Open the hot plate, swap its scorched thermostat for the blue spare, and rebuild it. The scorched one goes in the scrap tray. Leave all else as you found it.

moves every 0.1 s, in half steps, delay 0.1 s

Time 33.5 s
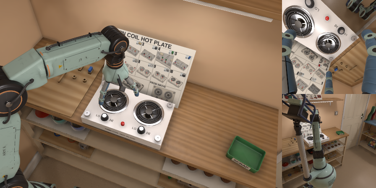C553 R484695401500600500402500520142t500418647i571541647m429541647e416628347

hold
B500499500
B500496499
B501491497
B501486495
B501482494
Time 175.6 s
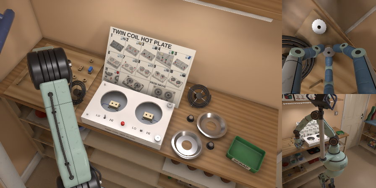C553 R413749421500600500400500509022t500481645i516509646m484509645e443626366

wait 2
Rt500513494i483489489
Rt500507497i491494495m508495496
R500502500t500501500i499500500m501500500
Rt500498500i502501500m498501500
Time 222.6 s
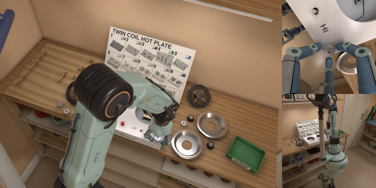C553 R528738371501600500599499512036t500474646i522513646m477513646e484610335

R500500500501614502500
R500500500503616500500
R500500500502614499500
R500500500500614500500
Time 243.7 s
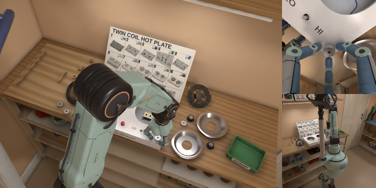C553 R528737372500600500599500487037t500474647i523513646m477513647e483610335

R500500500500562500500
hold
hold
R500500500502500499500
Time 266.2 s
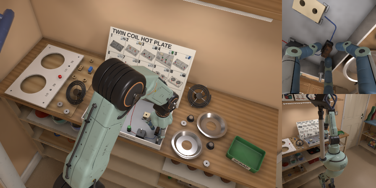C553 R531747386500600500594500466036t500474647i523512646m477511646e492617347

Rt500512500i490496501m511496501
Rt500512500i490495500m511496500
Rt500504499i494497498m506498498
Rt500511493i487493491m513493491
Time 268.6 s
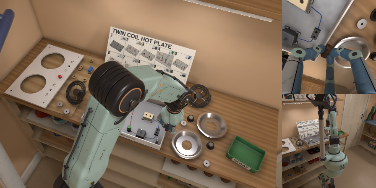C553 R543735382500600501594500466007t500483646i505507641m495507642e490614341

R611498466
R611498466
R611500466499500498500
R613500468
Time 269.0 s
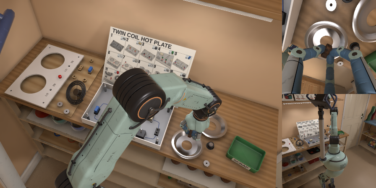C553 R567735375500600501594501466007t500483646i505507641m495507642e503620341

R614500467
R614500467
R611500466
R611500466
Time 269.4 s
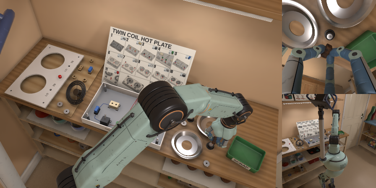C553 R592734368499600500594501466007t500483646i505507641m495507642e519630340

R611500466
R608500469499500498500
R602500471
R580500477
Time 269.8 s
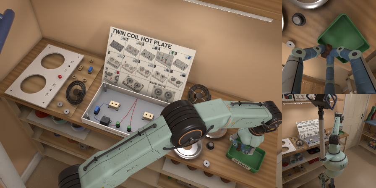C553 R616734361499600500594501466007t500483646i505507641m495507642e535646337

R553500484
R525500494
hold
hold
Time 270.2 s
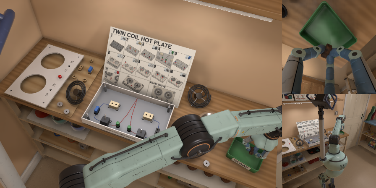C553 R626734358500600500594500466007t500483646i505507641m495507642e543660335

R500500500
R500502500
R501518502
R502538503
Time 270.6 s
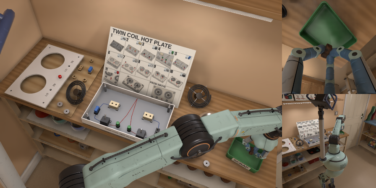C553 R626735358500600500594500466007t500483646i505507641m495507642e543660335

R504554502
R503556500
R501542502502500499500
R501522502
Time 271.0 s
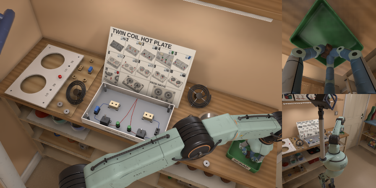C553 R627746358500600500594500466007t500483646i505507641m495507642e545665335

R498510501
hold
R500500500
hold
Rt500520489i484488487m517487486
Rt500507497i494496496m506495496
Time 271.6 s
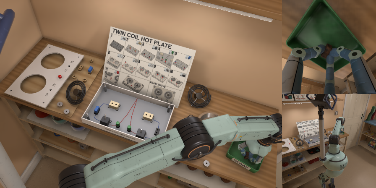C553 R627748358500600500594500466007t500483646i505507641m495507642e545665336

Rt500499500i501500500m499500500
Rt500497500i503502500m497502500
R500496500t500496499i504502500m496502500
R500476500t500492500i511504503m489505503
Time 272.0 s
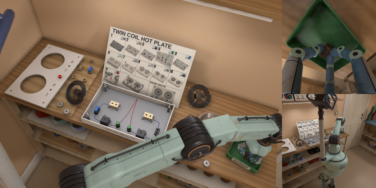C553 R627748358500600500594500466012t500480646i507508642m493508642e545665336

R498452497i512504504m488504503
R490424483t500497501i511504504m489504503
R477408472i507502502m493502502
R455416476i504501501
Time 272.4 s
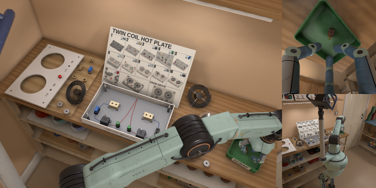C553 R626738357501600500594500466031t500473646i518512645m482512645e543659334

R433440492i503501501
R412466524m498500501
R398488554
R392496566
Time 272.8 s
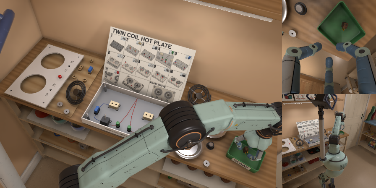C553 R612724356501600501594499466036t500474647i522513646m478513646e530639334

R390498567
R390498567
R390498567
R390498567
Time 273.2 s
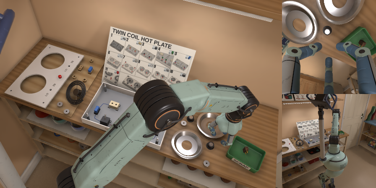C553 R588724370501600500594499466037t500474647i523513647m477513647e514626339

R392498569
R392498569
R389500568
R390500567
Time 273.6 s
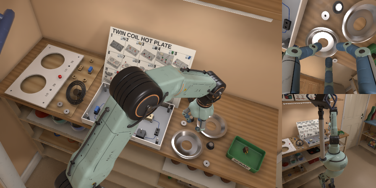C553 R564723385501600500594499466037t500474647i523513647m477513647e500619342

R392498569
R392498569
R392498569501502504500
R390498567
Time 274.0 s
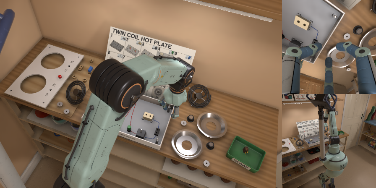C553 R540723400502600500594499466037t500474647i523513647m477513647e489615345

R390498567501500502500
R392498569
R393498567
R392500569
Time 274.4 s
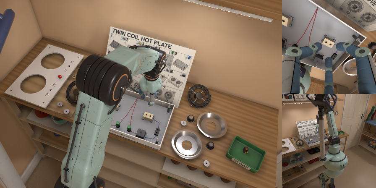C553 R516723415501600500594499465037t500474647i523513647m477513647e481615349

R390500570
R390498570
R389498568
R390500567
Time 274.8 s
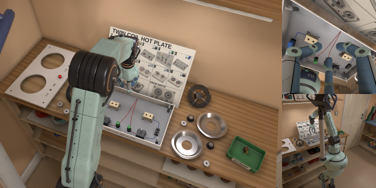C553 R492723429501600500594499465037t500474647i523513647m477513647e474617355

R392500569
R390498570
R392500569
R395502566
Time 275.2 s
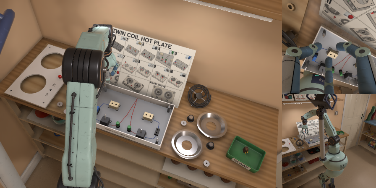C553 R467722444501600500594499465037t500474647i523513647m477513647e466623365

R403506568
R438526567501502502500
R474546566
R501550553
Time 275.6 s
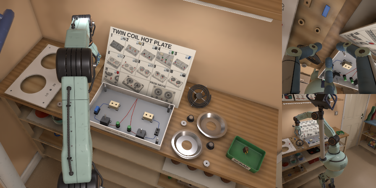C553 R448725459501600500594499465037t500474647i523513647m477513647e457635377

R514542537
R513524518
hold
hold
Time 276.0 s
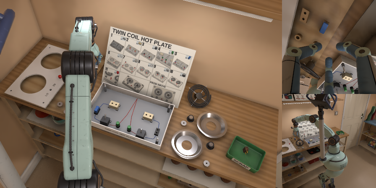C553 R448733468501600500593499464037t500474647i523513647m477513647e457645385

hold
hold
hold
R491522519
R481546536
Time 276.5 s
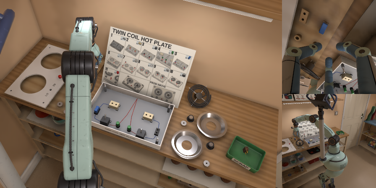C553 R449733468500600500593500464037t500474647i523513647m477513647e457645385

R480560537
R486556528501500502500
R492542513
R498526504
